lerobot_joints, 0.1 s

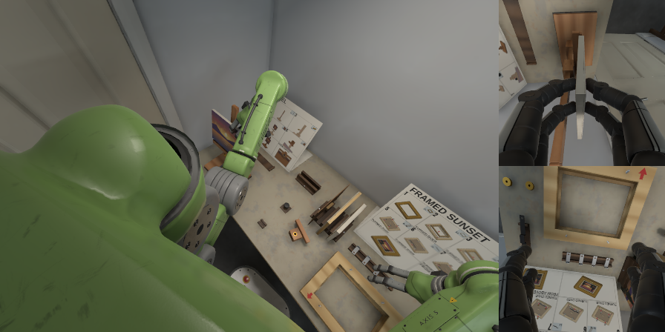R joints 13 -40 72 85 109 161 6, 375 -264 209, 0 0 -100, 0 100 0, 126, tips 18 -74 147, 18 74 147, -18 74 147, -18 -74 147. L joints 16 -15 93 38 89 151 80, 450 422 322, -13 42 -90, -97 11 19, 5, tips 19 9 145, 18 -12 145, -18 -12 145, -18 9 145. Torso joints 840. Base. Head 42 55. Camera 86 48 855, 42 38 -82, 66 -75 0
{"right_j1.pos": 12.8, "right_j2.pos": -39.6, "right_j3.pos": 71.9, "right_j4.pos": 85.0, "right_j5.pos": 108.7, "right_j6.pos": 160.9, "right_j7.pos": 5.9, "right_grip.pos": 100, "right_thumb_x.pos": 18.4, "right_thumb_y.pos": -73.8, "right_thumb_z.pos": 146.7, "right_index_x.pos": 18.4, "right_index_y.pos": 73.6, "right_index_z.pos": 146.7, "right_middle_x.pos": -18.4, "right_middle_y.pos": 73.6, "right_middle_z.pos": 146.7, "right_ring_x.pos": -18.4, "right_ring_y.pos": -73.6, "right_ring_z.pos": 146.7, "left_j1.pos": 16.4, "left_j2.pos": -14.9, "left_j3.pos": 93.2, "left_j4.pos": 38.3, "left_j5.pos": 88.6, "left_j6.pos": 151.0, "left_j7.pos": 79.6, "left_grip.pos": 4, "left_thumb_x.pos": 18.7, "left_thumb_y.pos": 8.8, "left_thumb_z.pos": 145.2, "left_index_x.pos": 18.4, "left_index_y.pos": -12.4, "left_index_z.pos": 144.8, "left_middle_x.pos": -18.4, "left_middle_y.pos": -12.2, "left_middle_z.pos": 145.1, "left_ring_x.pos": -18.4, "left_ring_y.pos": 9.0, "left_ring_z.pos": 145.2, "t1.pos": 839.7, "forward.pos": 0.0, "left.pos": 0.0, "turn_left.pos": 0.0, "pan.pos": 41.6, "tilt.pos": 55.3}

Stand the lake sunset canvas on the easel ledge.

{"right_j1.pos": 12.8, "right_j2.pos": -39.6, "right_j3.pos": 71.9, "right_j4.pos": 85.0, "right_j5.pos": 108.7, "right_j6.pos": 160.8, "right_j7.pos": 5.9, "right_grip.pos": 100, "right_thumb_x.pos": 18.4, "right_thumb_y.pos": -73.8, "right_thumb_z.pos": 146.7, "right_index_x.pos": 18.4, "right_index_y.pos": 73.6, "right_index_z.pos": 146.7, "right_middle_x.pos": -18.4, "right_middle_y.pos": 73.6, "right_middle_z.pos": 146.7, "right_ring_x.pos": -18.4, "right_ring_y.pos": -73.6, "right_ring_z.pos": 146.7, "left_j1.pos": 16.7, "left_j2.pos": -13.5, "left_j3.pos": 91.2, "left_j4.pos": 39.2, "left_j5.pos": 89.7, "left_j6.pos": 150.4, "left_j7.pos": 80.8, "left_grip.pos": 0, "left_thumb_x.pos": 18.7, "left_thumb_y.pos": -14.2, "left_thumb_z.pos": 132.2, "left_index_x.pos": 18.4, "left_index_y.pos": 21.3, "left_index_z.pos": 125.0, "left_middle_x.pos": -18.4, "left_middle_y.pos": 21.5, "left_middle_z.pos": 124.3, "left_ring_x.pos": -18.4, "left_ring_y.pos": -24.8, "left_ring_z.pos": 121.4, "t1.pos": 839.8, "forward.pos": 0.0, "left.pos": 0.1, "turn_left.pos": 0.0, "pan.pos": 41.6, "tilt.pos": 55.3}
